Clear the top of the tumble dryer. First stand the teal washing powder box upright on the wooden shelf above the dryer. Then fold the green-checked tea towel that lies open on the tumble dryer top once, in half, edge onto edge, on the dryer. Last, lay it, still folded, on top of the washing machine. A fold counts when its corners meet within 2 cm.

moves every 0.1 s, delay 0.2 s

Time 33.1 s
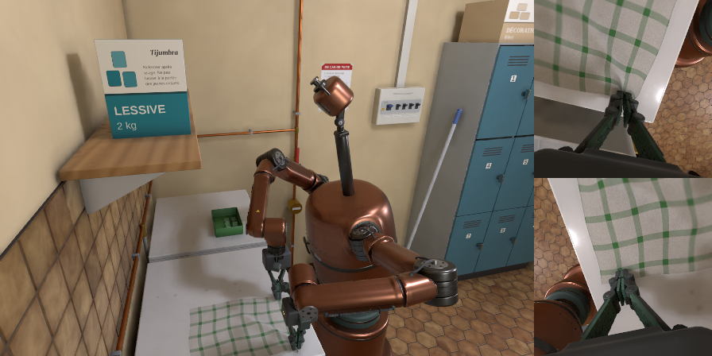C523 R509717487503600490403501476000e504620575 L521716433497599510597500524003e610646421

R499494500499503501523
R501491499499504501500
R503489499499503501534
R505490498
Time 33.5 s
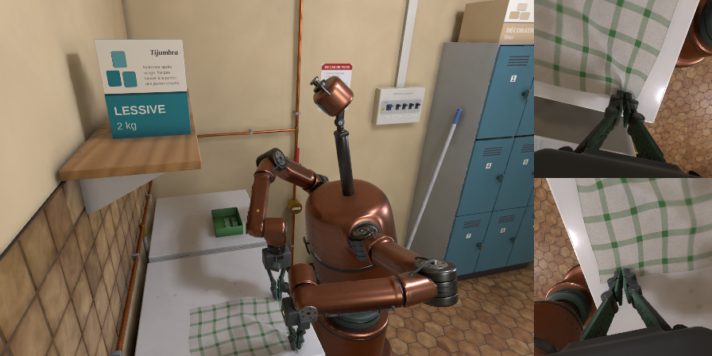C523 R509716486502599490403500478008e504620575 L521716433497599510597500524003e610646421

R505493498500501500530
R505496498
R505500499
R504503500
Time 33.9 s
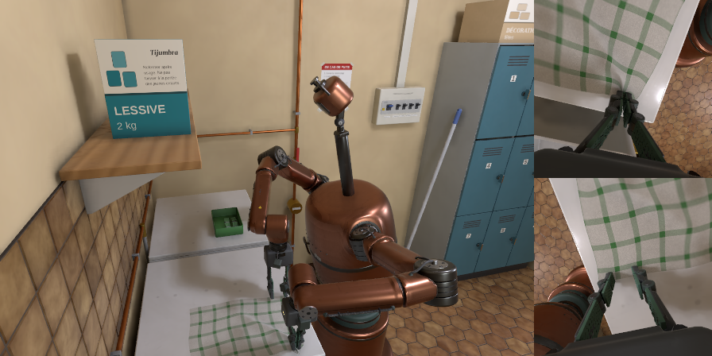C523 R510713486502599490402499480043e505617575 L521716433497599510597501524003e610646421

R503506500
R501507500
R500508500
R500509500
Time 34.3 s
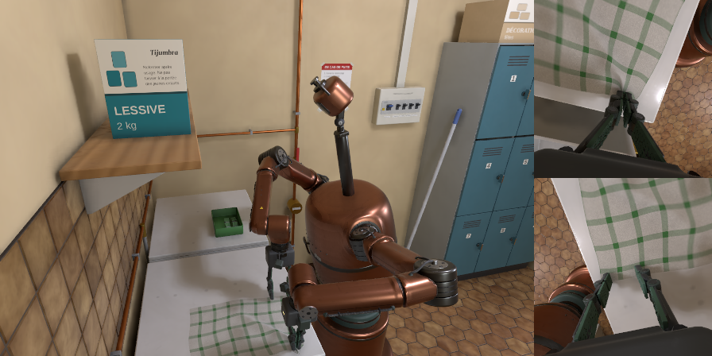C523 R511714486502599490402500480050e506617575 L521716433497599510597501524003e610646421

R500508501
R500506500
hold
hold
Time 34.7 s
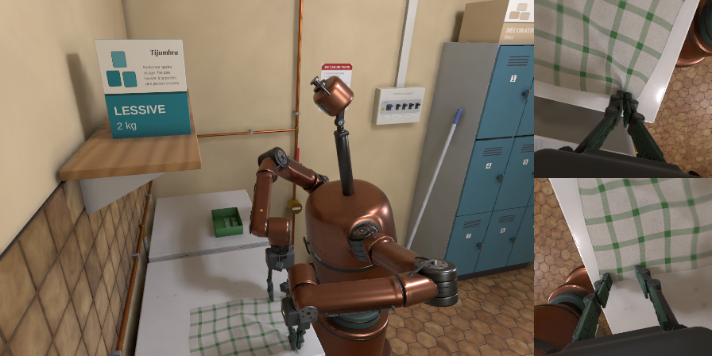C523 R511716486502599490402500480050e506618574 L521716433497599510597501524003e610646421

R500501500500500501497
R501497500500500501508
R505497498501502501500
R509497496503503501500
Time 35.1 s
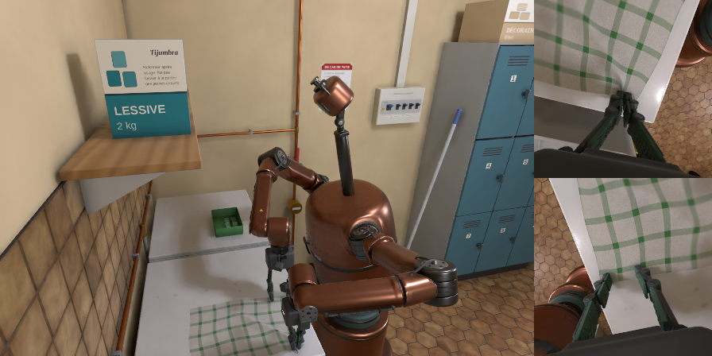C523 R511716486502599490402500480049e506618574 L521716433497599510597501524003e610646421

R510500495504504501500
R509503495504504501500
R506506497
R503508498
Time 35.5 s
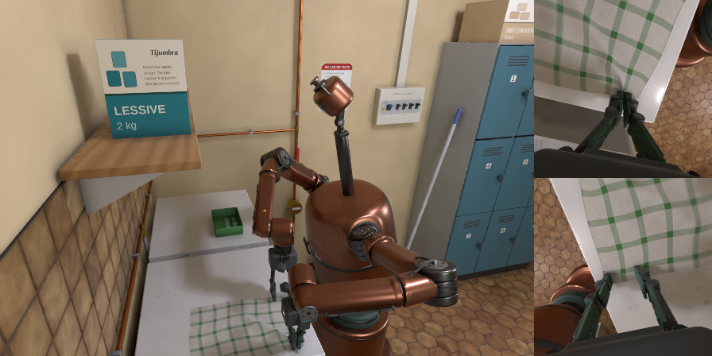C523 R514715485501600493401499483049e508618572 L521716433497599510597501524003e610646421

R502507499501501500500
hold
R500506500
hold
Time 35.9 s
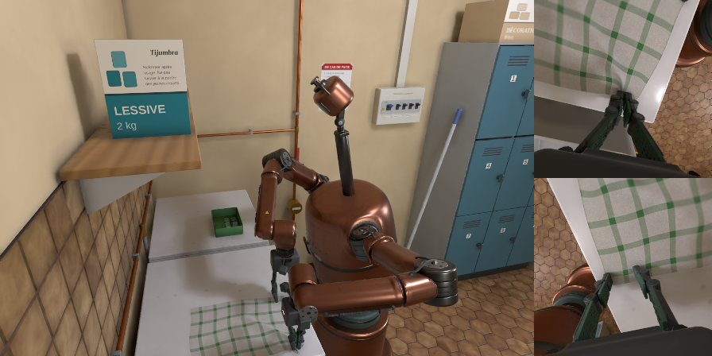C523 R515716484500600494401499485048e510618569 L521716433497599510597501524003e610646421

hold
hold
R500505500
R499504500500500500492
R498504500
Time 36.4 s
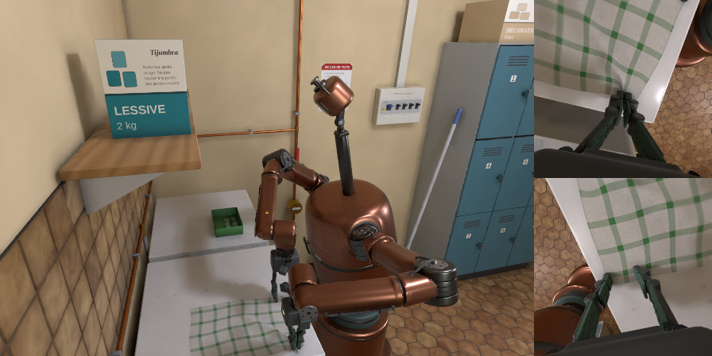C523 R515716484500600495401499486048e510618569 L521716433497599510597501524003e610646421

R496504500500500500490
R494504500500499500491
R493505500500499500490
R493504500
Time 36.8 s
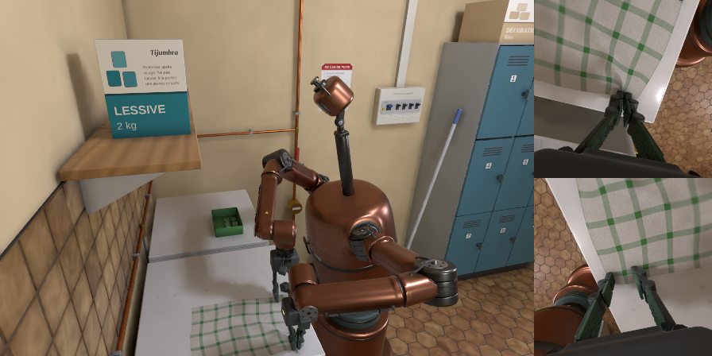C523 R514716484500600495401500486037e510619569 L521716433497599510597501524003e610646421

R493504500500500501490
R493504500500500501490
R493504500500500501490
R493504500
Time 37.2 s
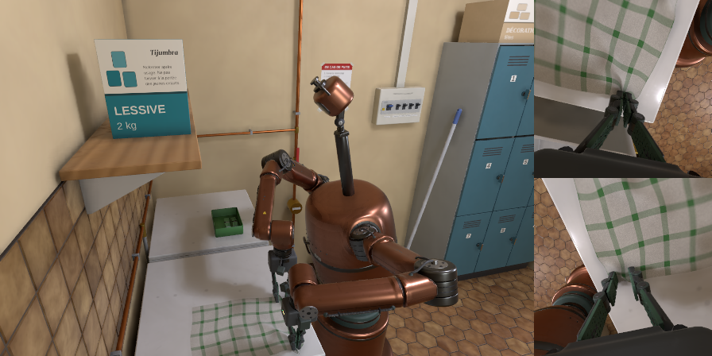C523 R512716484500600494401500485022e509619569 L521716433497599510597501524003e610646421

R494504500500500500492
R493505500
R493504500500500500494
R493504500
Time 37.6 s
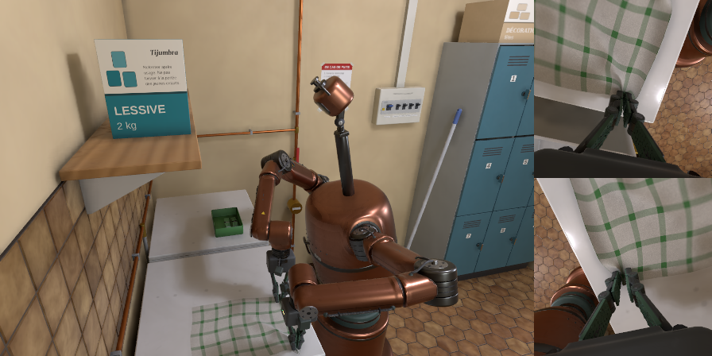C523 R511716483500600494401499485009e509620569 L521716433497599510597501524003e610646421

R494504500
hold
hold
hold
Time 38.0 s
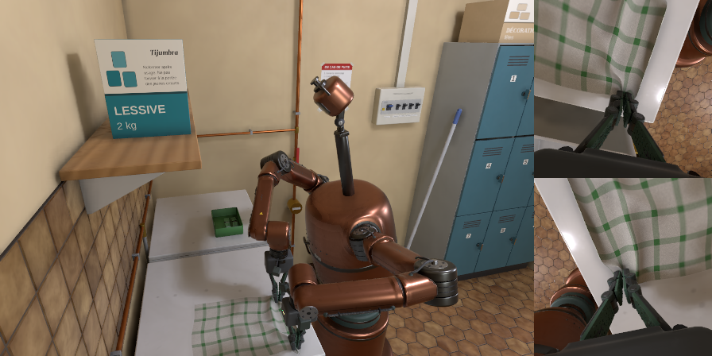C523 R509717483500600494401499485003e508621569 L521716433497599510597501524003e610646421

hold
R498498503500499501500 L500496500500500500500
R498491505500497501500 L500489500
R498482507500495502500 L501480500500500501500
R500473508499494502500 L501473500499500502495
R500470508499494502495 L502471500
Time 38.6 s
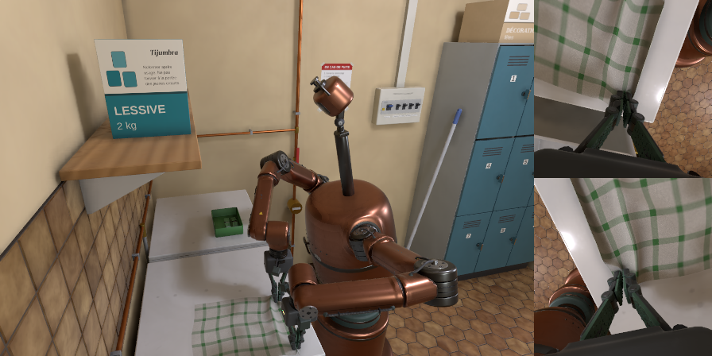C523 R509716483500600494401499484003e508620570 L521716433497599510597500524002e610646421

R501472507499495501500 L501473500499501502500
R500481505500496501500 L501481500
R500490504
R500496503
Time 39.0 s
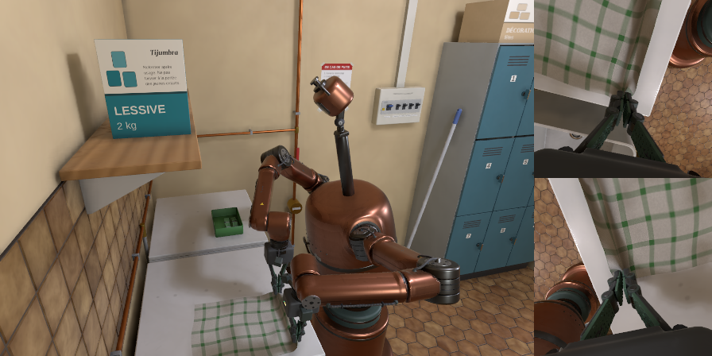C523 R509708485498600492402497478002e509616574 L521707433495599510597503524002e612645422

hold
hold
hold
hold
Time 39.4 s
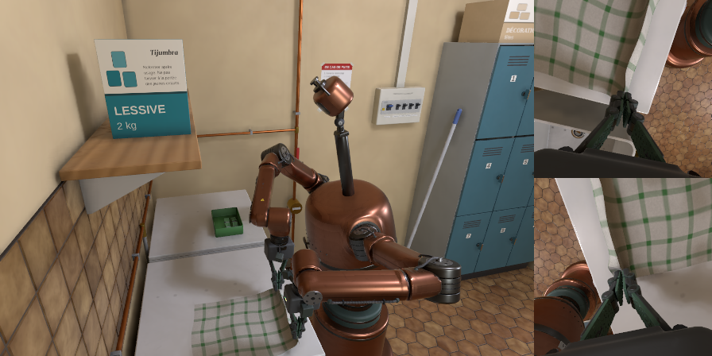C523 R509705486498600492403496476002e509614575 L522705433494599510597503523001e612645422

R501505500 L501507500498499499500
R502511499501500499500 L501513501497499498500
R503517498501500498500 L502520502
R503520498 L502522502496500498500
R503519498 L502522501
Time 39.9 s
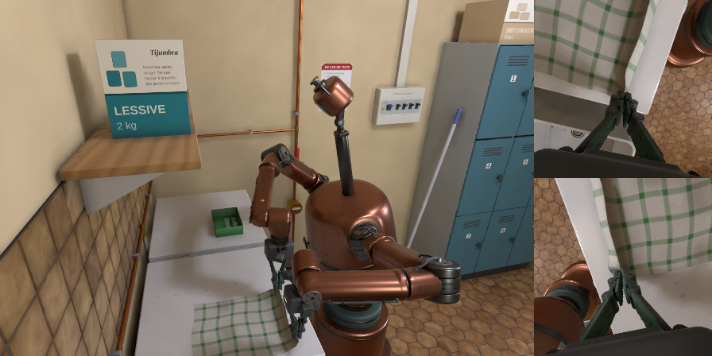C523 R509706485498600492403496476002e509615574 L522706434495599509597503524001e612645422

R503517499 L501519501498500499500
R502516500 L501517501
R501514501 L500514500500500500510
R500510501 L503510501500500500508
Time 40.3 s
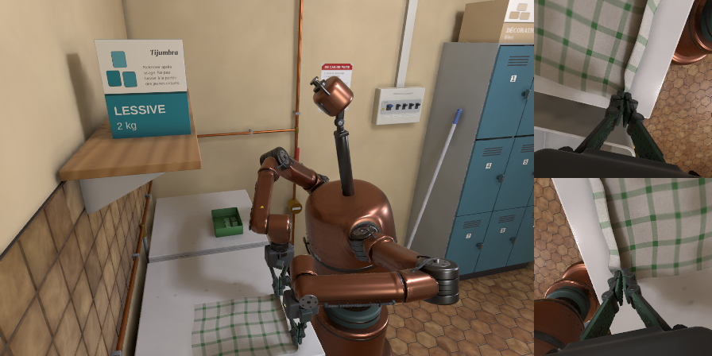C523 R510712485500600493403498476002e508618572 L522713434497600506597502524001e611645422

L505507501500500500515
R500502500 L507504502
L508501502500500500518
L508501503
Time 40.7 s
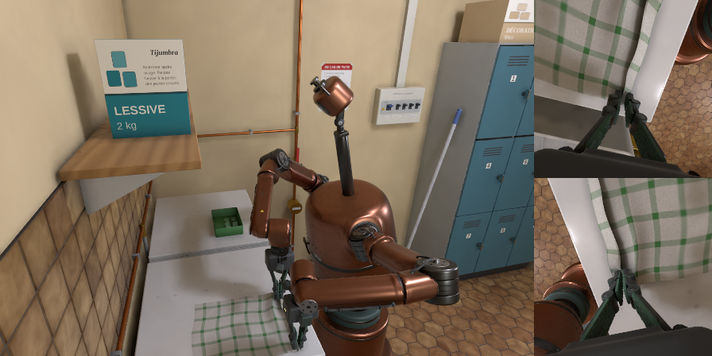C523 R510715485500600493403498476002e507619571 L523716434497600506597502524010e611645422

L507501502500500500514
L507501502
L508501502500500499515
L508501502
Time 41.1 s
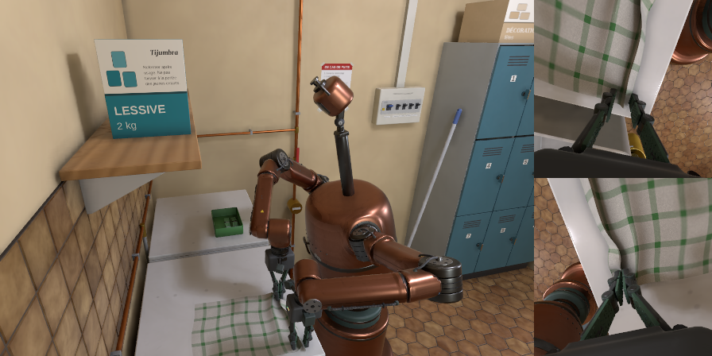C523 R510716485500600493403498476002e507619571 L525716435496600506597502524032e614644422

L507501502
L505501502
hold
hold
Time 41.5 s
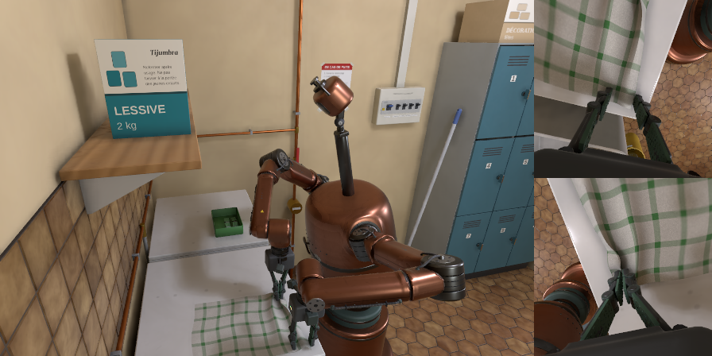C523 R510716485500600493403498476002e507619571 L527716435497600506597502524047e615644423

hold
hold
L501496500
L500491500
L495490501
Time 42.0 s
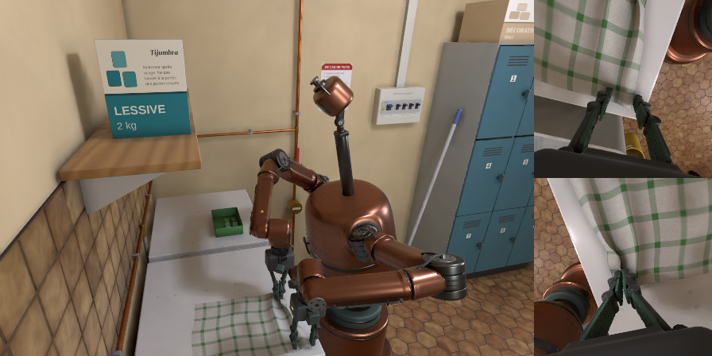C523 R510716485500600493403498476002e507619571 L528716435497600506597502524047e616643424

L490492501499500499500
L489498501
L491504501
L495509501500500499500
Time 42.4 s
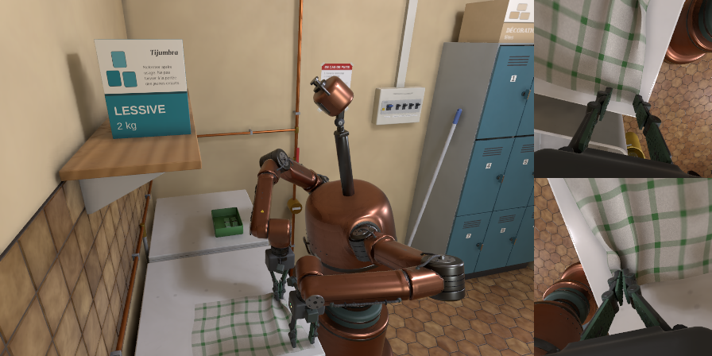C523 R510716485499600493403498476002e507619571 L526714435498600506597501524047e615644423

L498510500
L500508500
L500505500
hold
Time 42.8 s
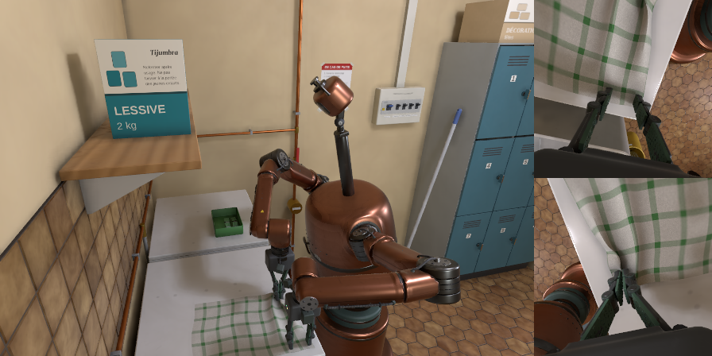C523 R510716485500600493403498476002e507619571 L524716435499600505597500524047e612645422

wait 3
L500503500500500500493
L498503500
L497504500500501500490
L496504500500501500490
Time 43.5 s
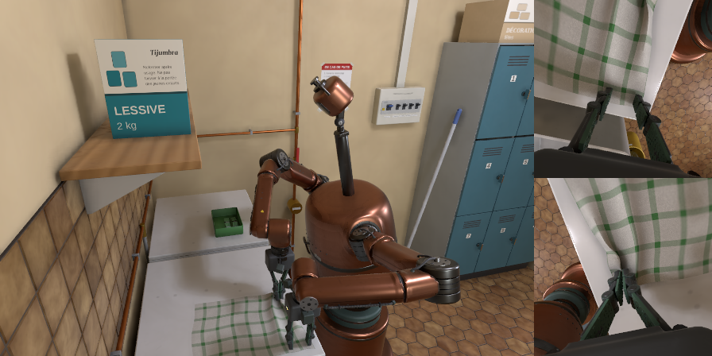C523 R510716485500600493403498476002e507619571 L524716435499600505597500524046e612645422

L495504499500500500490
L494503499
L494503499500500500492
L494503499
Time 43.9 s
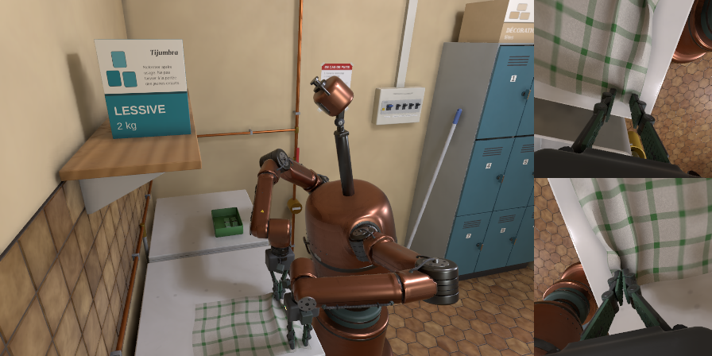C523 R510716485500600493403498476002e507619571 L523716435499600505597500523027e610645421

L494504499500500500490
L495503500
L495503500500500501492
L495503500
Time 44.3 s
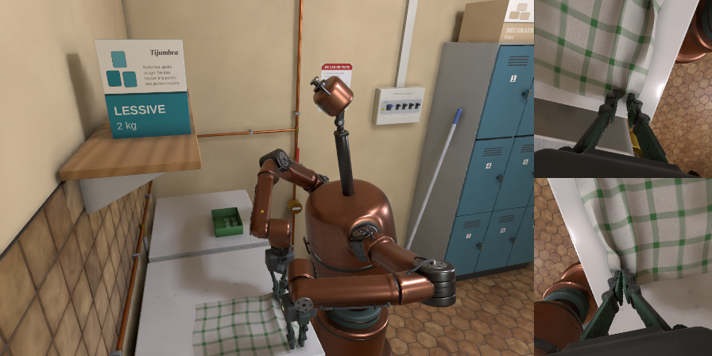C523 R510716485500600493403498476002e507619571 L522716435499600505597500524016e608646421

L494503500500500501495
L494503500500500500500
L494503500
hold
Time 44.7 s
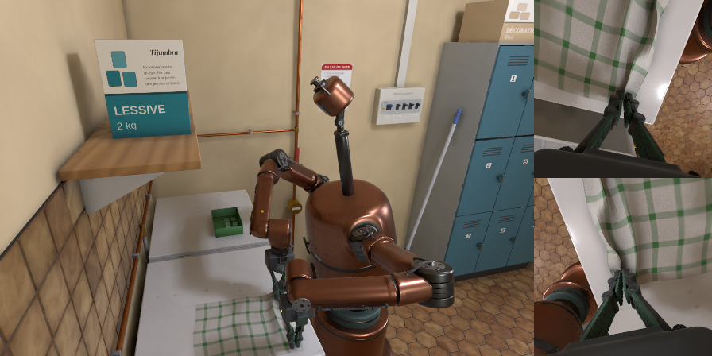C523 R510716485500600493403498476002e507619571 L520716435499600505597500524003e607647420

hold
hold
hold
R499494500 L500497500
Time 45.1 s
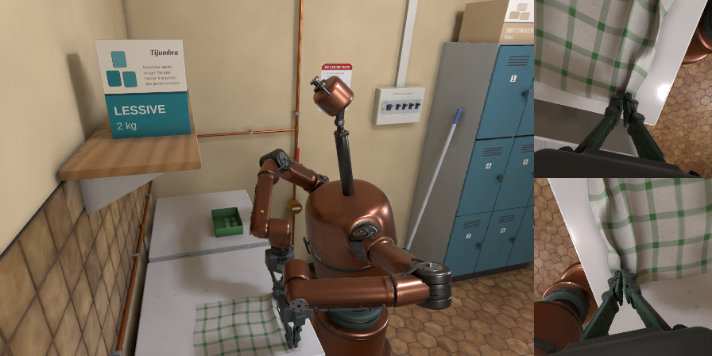C523 R510716485500600493403498476002e507619571 L519716435499600505597500524003e606647420

R498488499 L501490500500501501500
R497479499 L502481501500501502500
R497474499 L504473502499501503500
R498473500499501501500 L505470502499500503500
R497475500 L504473502
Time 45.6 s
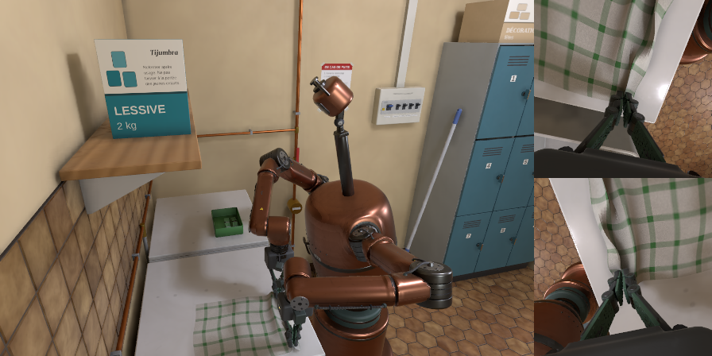C523 R509712484500600493403498476002e508618572 L519713435498600505597501523003e606647420

R498482500 L503480501
L502489501500500501500
hold
hold
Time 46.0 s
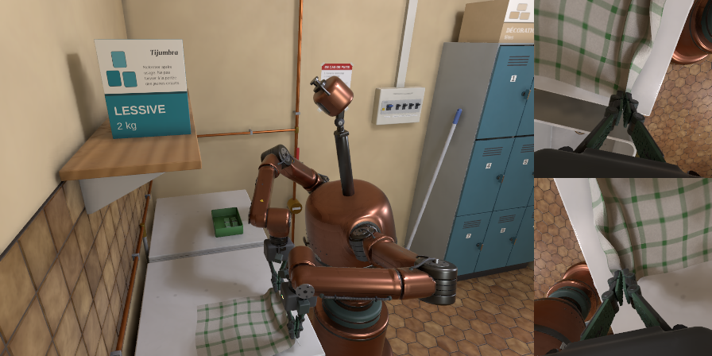C523 R509705484499600492403497477002e509615574 L520706435496600504597503523003e609645421

hold
R500492501500499501500 L500491501
R500483501500499502500 L500481500500500501500
R500468502499499503500 L500465500499500502500
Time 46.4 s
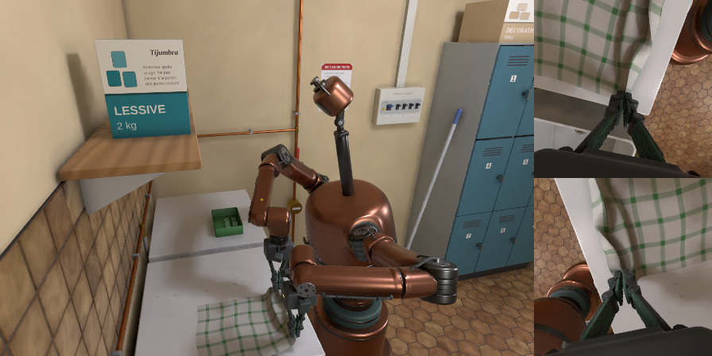C523 R508704484499600492403497477002e509615574 L520705435495600504597504523003e610645421

R500456503499499504500 L501453500499500504500
R500445502499500506500 L500443500498500505500
R500439502499500507500 L500437501498500506500
R500433500499500508500 L500433500498500507500
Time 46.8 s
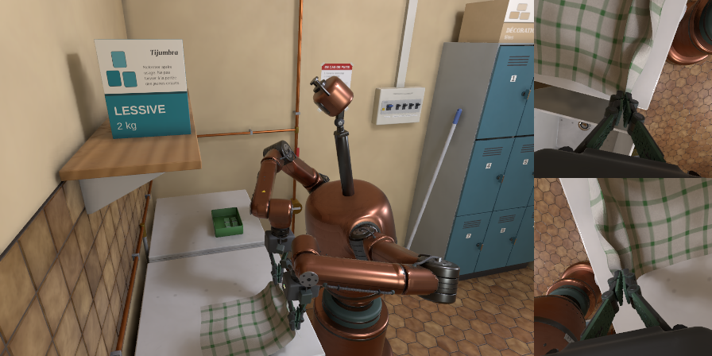C523 R508695484496600491403494476002e511611576 L520695435492600504597507523003e610644422

R500430500498500509500 L500429500498500508500
R500427501498500510500 L500427501498500509500
R501427501498500510500 L500427501498500510500
R501428503498500511500 L500429503498500510500
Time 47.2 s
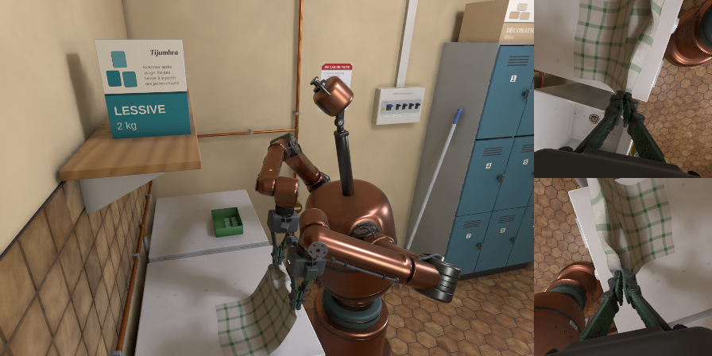C523 R508674484488599490404485477002e518604578 L520674435485599501596515523003e610643422

R500432504498500510500 L500433504498500510500
R500445506498500509500 L499445507498500508500
R499458508498500507500 L499459509498500507500e484493501
R499470509499500506500 L499470510498500505500e492492502
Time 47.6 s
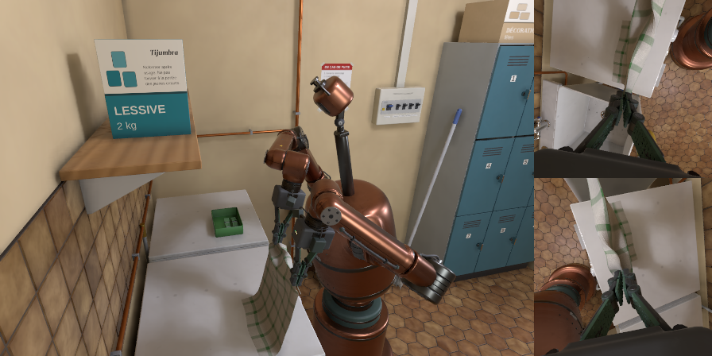C523 R508653485477596487406475477002e527597581 L520652435474597500594525522003e604643421

R498475510499500505500 L499475510498500505500e498488504
R499476511499500505500 L499475511498500505500e498488504
R498473520499500506500e499490520 L498473520498500506500e495486505
R496470533499500507500e492489533 L496470533498500507500e489485505
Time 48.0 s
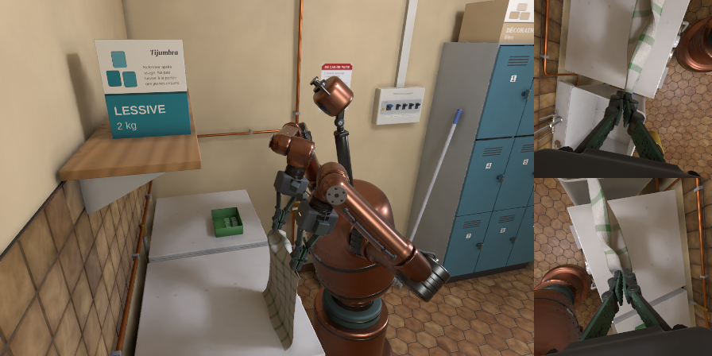C523 R508643488471595486408469477002e531593583 L520643438468595498592531522003e600641421

R495471546499500507500e483489546 L495471546499500507500e484483506
R494476556499500506500e482488555 L495476556499500506500
R494483561499500504500e481491559 L494482561499500505500
R493488562500500503500e479495560 L493489562
